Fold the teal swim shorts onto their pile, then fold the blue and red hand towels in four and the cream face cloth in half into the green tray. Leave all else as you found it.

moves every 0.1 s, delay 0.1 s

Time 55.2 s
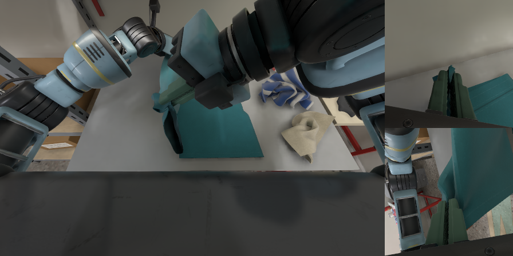C563 R490544289426567508567574500003e596546296 L484575390533549581588515455006e410558294 E500563

hold
hold
hold
R503505499 L503502501500500501500
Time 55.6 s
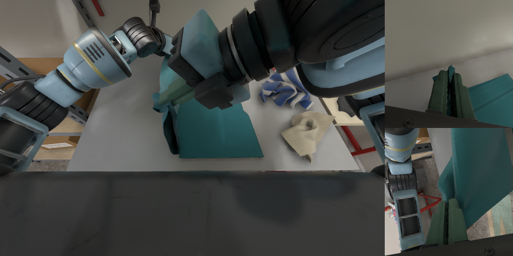C563 R490544289426567508567574500003e596546296 L484575390533549581588515455006e410558294 E500563

R507510499 L506503501499501502500
R510513499499499500500 L508504502499501503500
R511513498 L508504502499501503500
R512513498498499500500 L509505501499501503500
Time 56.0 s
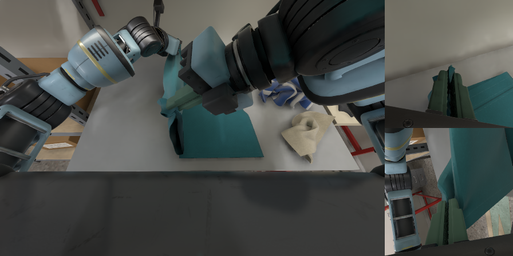C563 R493549289426567507567574500003e599549294 L487576391532551580587517454006e412558295 E500563

R512513499498498500500 L509505501499501503500
R513514500498498500500 L510507501499502503500
R515515500498498499500 L511507501499502503500
R516515499498498499500 L511507501499501503500
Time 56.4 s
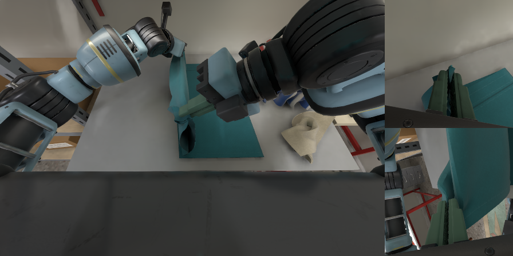C563 R498555288426567504567574500003e606554290 L491579391531554578585520452006e416557296 E500563

R516515499498498499500 L511507501499501502500
R516515500498498499500 L511508501499501502500
R517515500498498499500 L510508501498501502500
R518516500498498499500 L510507501498501503500
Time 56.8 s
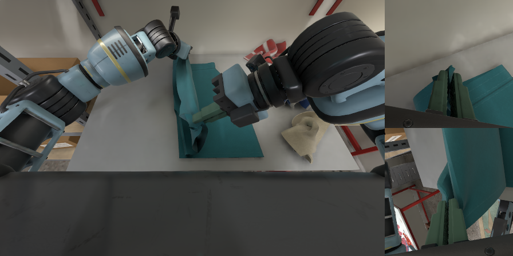C563 R506561288427569500569573500003e613558284 L496582391531557576584522450006e421557298 E500563

R518517499498498499500 L510507501499501503500
R518517499498498499500 L511508500499502502500
R519517500498498499500 L510508500498502502500
R519517500498499499500 L510508501498501502500
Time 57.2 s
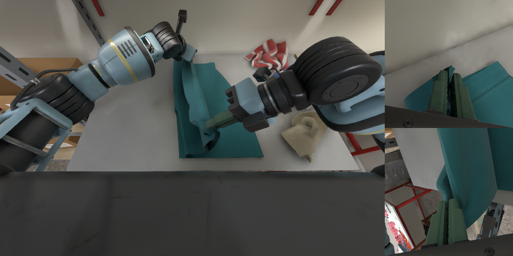C563 R513569288428570496570572500003e621561276 L500586391530560574582523448006e426557299 E500563

R519517500498499498500 L510507501499501503500
R519517500499499498500 L510507500499501503500
R519517500500499498500 L510507500499502503500
R519516499500500498500e515496481 L510508500498502503500
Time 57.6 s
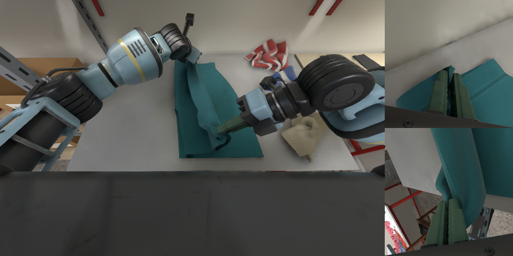C563 R522576288430571494571570500003e627562268 L505589391529563572580525446006e431556299 E500563

R519516499e514495481 L510508501
R518516499499500498500e514496482 L510507500499501502500
R518516499499500498500 L508507500499502503500
R517515500500500498500 L508505501499502502500
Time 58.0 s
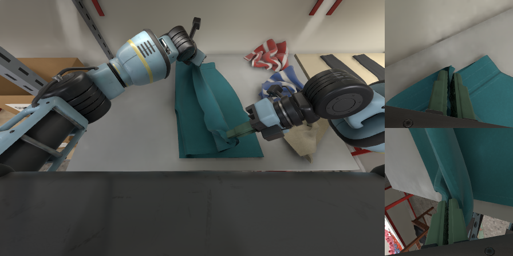C563 R530583288432573494573568500003e634560260 L509592391528566570578527444006e437556300 E500563

R517515500500500498500 L508506501499501502500
R517514499500500498500 L507505501
R517514499500500497500 L506505501499500501500
R516513499 L506505501
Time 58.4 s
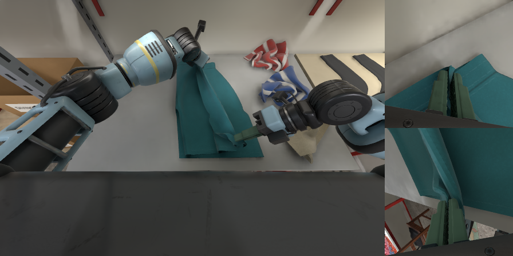C563 R537589289434575495575566500003e638559253 L512595391527567569577528442006e442556300 E500563

R515512499499500498500 L505505501499500500500
R514512499499500497500 L505505501
R513511499500500497500 L504504501500500501500
R513510499500500498500 L504504501500500501500
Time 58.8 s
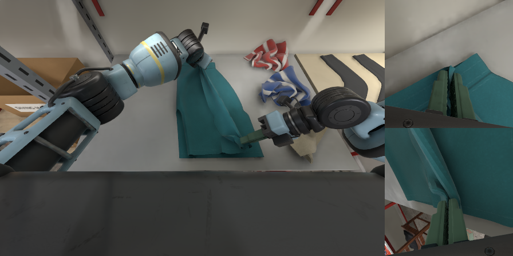C563 R543595289437577496577563500003e641557248 L515597391527569567577527442007e445556300 E500563

R512509499500500498500 L503503502
R507506499 L501502502500500500500
hold
hold
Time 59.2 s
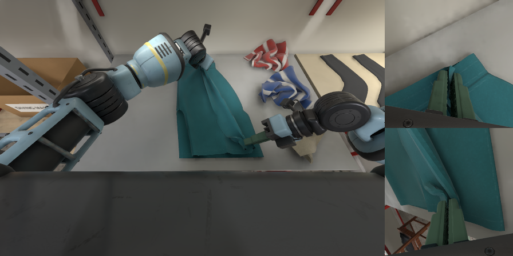C563 R547598289438578497578562501003e642555244 L517598391527569567576527441007e448556299 E500563

hold
R494492498499500503500 L493495502501500499500
R487484498498500506500 L487490502502499498500
R482479499498500508500 L483487502503499498500
R481478499499499509500 L483487502503499498500
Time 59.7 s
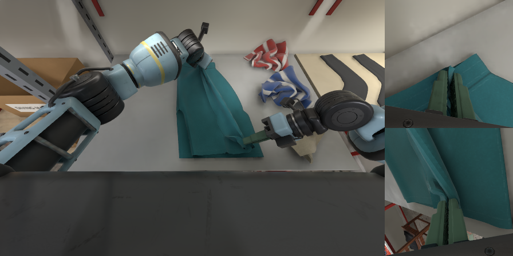C563 R544594289435576496576565500003e642556245 L514596391527568568577526442007e444556300 E500563

R479476499499499510500 L483486502503499498500
R477474499499499511500 L482485502503498497500
R476473499499499512500e495503510 L481485502504498497500
R474472499499500512500 L481486501504499497500
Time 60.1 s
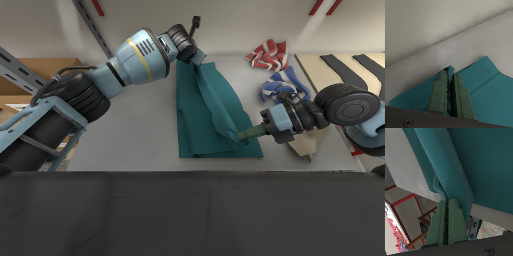C563 R536585289425566495566575500003e640558248 L508590391528565571579526445007e435556300 E500563

R473470499499500513500 L481486501504499497500
R472469499500501514500 L481487501503499497500
R471468499500502514500 L481486501503499497500
R470466500501502514500 L482486501504499497500
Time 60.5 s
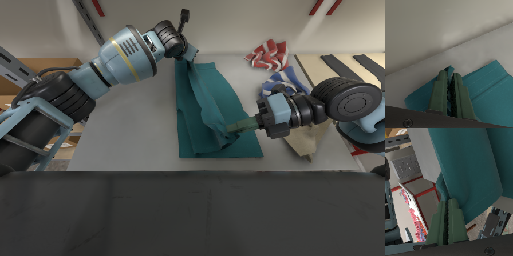C563 R525573289414551496551586500003e637561253 L500584391530560574581525447006e426556299 E500563

R469465500501503515500 L482487500504499497500
R469466500501503515500e486510518 L483489500504499498500
R470470499501503515500e485510517 L484490500504499498500
R472476499501503515500 L485492499503499497500
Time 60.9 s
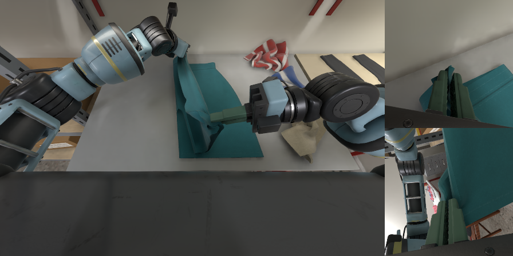C563 R512558289405532500532595499003e631565261 L493579391531555578583524450006e418556297 E500563

R474481500500503515500 L487494499502500498500
R476485499500502515500 L488496500502500499500
R479489499500502515500 L489496500502500499500
R481490499500502514500 L491497500502500499500
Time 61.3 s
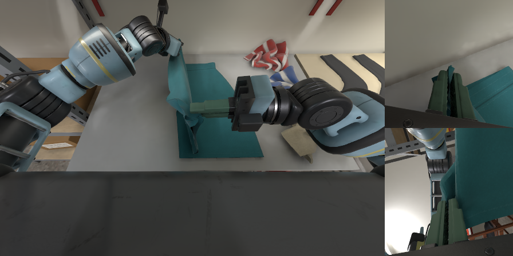C563 R501550289401511504511599500003e624572266 L487576391532551580584524451006e413556295 E500563

R482491499500502514500 L492498500
R484493499500502513500 L493498500501500500500
R486496499499502512500 L494499500501500500500
R488497499499501510500 L495499500501500499500
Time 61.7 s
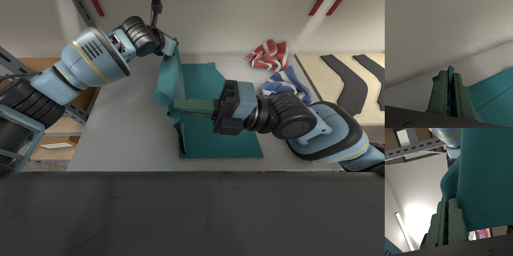C563 R493547289401492507492600500003e616582266 L483575390532550580584524451006e409556294 E500563

R492497499500501506500 L497500500
L499500500501500500500
hold
hold
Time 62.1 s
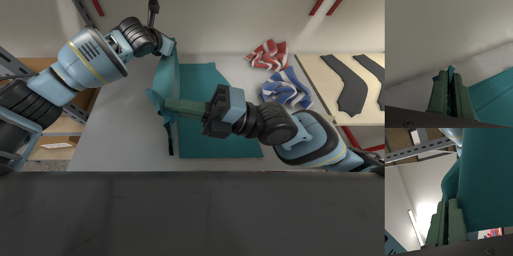C563 R490547289402483509483599500003e612587265 L482575390533549581584524452006e408557293 E500563

hold
hold
hold
hold
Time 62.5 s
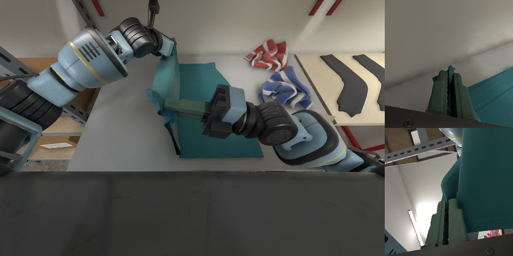C563 R490547289402483509483599500003e611587265 L482575390533549581584524452006e408557293 E500563

hold
hold
hold
hold
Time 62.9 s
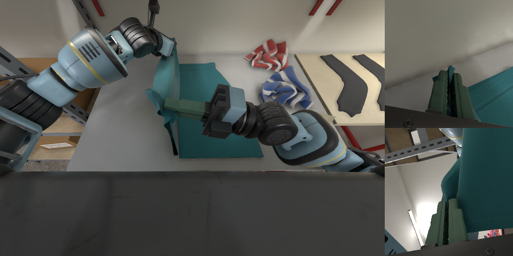C563 R490547289402483509483599500003e611587265 L482575390533549581584524452006e408557293 E500563

hold
R503505499500498497500 L503502501499500500500
R508511499500497494500 L506505502498500501500
R511513499500497492500 L508506502
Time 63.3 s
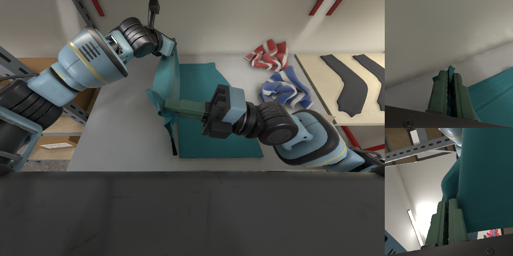C563 R490547289401485508485599500003e613586265 L482575390533549581584524451006e408557294 E500563

R511513499500497492500 L508507502498500501500
R512514499500498493500 L509508501498500501500
R514515499500498493500 L509507501498500502500
R515515499500498493500 L510508501498501503500
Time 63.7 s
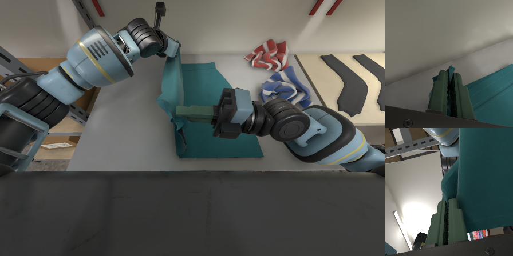C563 R495553288400496505496600499003e620580264 L486578391532552579584524451006e412557295 E500563

R516516500500498493500e514492490 L511508502
R516517500500498493500e513492489 L511509502499501502500
R517517500500497493500e512493489 L511509501498501503500
R517517500500497493500 L511508501498501503500
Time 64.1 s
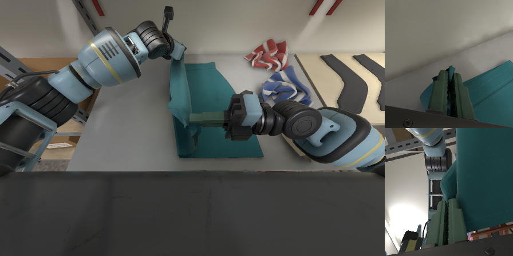C563 R502560288400507502507600500003e626576259 L491582391531555577582525449006e417557296 E500563

R518518499499497494500 L511509500498501502500
R518518499499497494500 L511508500498501502500
R518518500499498493500 L511509501497501503500
R518518500500498493500 L512509501497501503500
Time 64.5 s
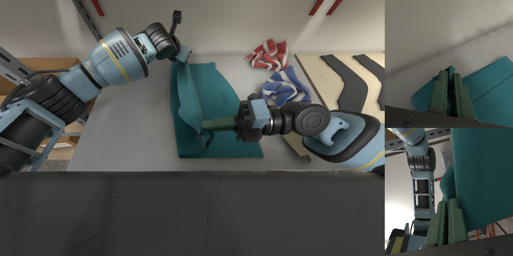C563 R510568288401516498516599499003e630574254 L495586391530559575580527447006e422557298 E500563

R518518500500498493500 L512509500498501502500
R518517500500498492500 L511509500498501502500
R517517500499499492500 L510509500498501503500
R517517500499499493500 L511508500498501502500
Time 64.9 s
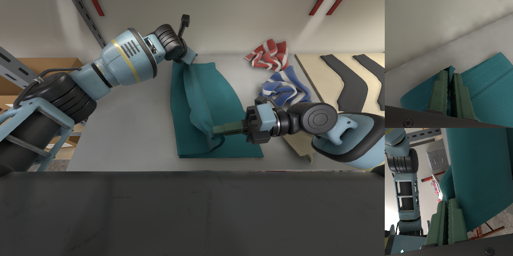C563 R518576288404527496527596500003e634571249 L500590391529563572579527445006e428556299 E500563

R517516499500499493500 L511508500498501502500
R516514499500499493500 L511508500498501502500
R515514500500500493500e507489495 L510508501498501501500
R514514500500500494500e506489495 L510508501498500501500
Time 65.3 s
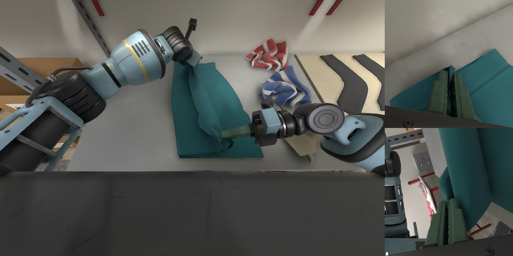C563 R525583288407537494537593500003e637567246 L505593391528567569577528442006e435556300 E500563

R513513500499500495500 L510507500498500501500
R513512499499499495500 L509506500
R511510499500499495500 L508507500499500501500
R506506500500500497500
